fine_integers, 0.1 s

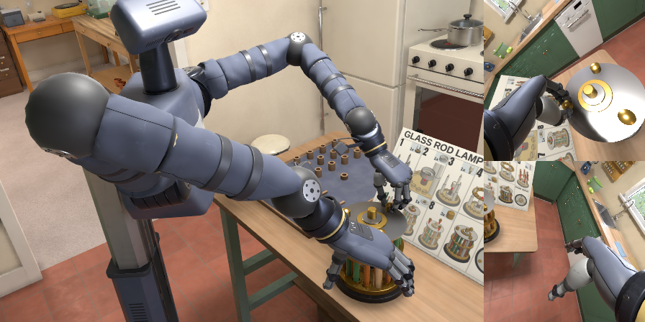R 414 -372 340, 0 0 -100, 100 0 0, 96, tips 15 -12 123, 21 106 124, 4 106 125, -13 107 122, -28 104 102. L 559 16 203, 0 0 -100, -67 74 0, 12, tips 15 -32 124, 25 -59 125, 6 -59 125, -10 -43 56, -22 -42 51. Base. Camera 287 -917 892, -8 87 -49, 99 3 -11
41377,-37208,33965,-22198,-22210,-2,9600,1495,-1196,12309,2112,10565,12424,394,10619,12530,-1255,10670,12162,-2816,10437,10223,55887,1630,20256,-11261,29297,-59,1193,1523,-3210,12393,2510,-5867,12513,559,-5939,12481,-1032,-4290,5602,-2176,-4152,5089,0,0,0

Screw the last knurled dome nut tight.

41336,-37205,33975,-22202,-22215,-4,9600,1493,-1192,12310,2113,10562,12425,394,10616,12531,-1256,10666,12164,-2816,10434,10224,55902,1616,20541,-10748,29490,-56,0,909,-5499,11438,2194,-4745,12073,505,-5008,12058,-1073,-4251,5559,-2131,-4148,5082,0,1,-1
